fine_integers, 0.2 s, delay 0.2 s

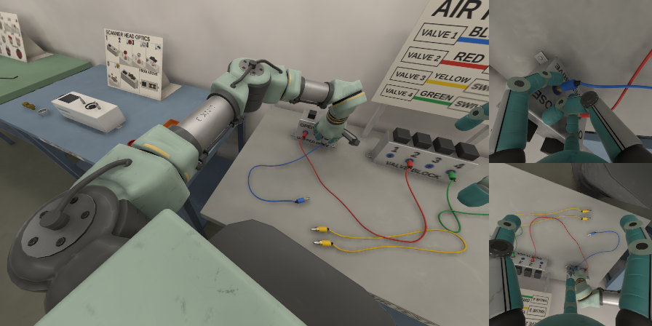R 363 -122 385, 0 0 -100, 0 100 0, 142, tips 0 -82 147, 71 41 147, -71 41 147. L 686 106 61, 33 6 -94, -93 -16 -34, 33, tips 0 -28 102, 21 -8 142, -21 -7 142. Base. Head 36 49. Camera 89 46 536, 52 39 -76, 59 -80 0
36349,-12154,38478,-37,-31381,-20,14210,0,-8184,14667,7074,4076,14673,-7073,4076,14674,68570,10647,6088,-21918,18363,-3105,3291,0,-2849,10245,2118,-761,14192,-2125,-698,14233,0,0,0,6368,8602

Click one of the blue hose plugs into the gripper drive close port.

36315,-12167,38498,-41,-31380,-29,14210,0,-8180,14669,7073,4070,14675,-7073,4070,14675,68595,10627,6110,-21911,18358,-3109,2886,0,-2854,10125,1685,-957,14661,-1664,-891,14673,-15,-2,0,6366,8602
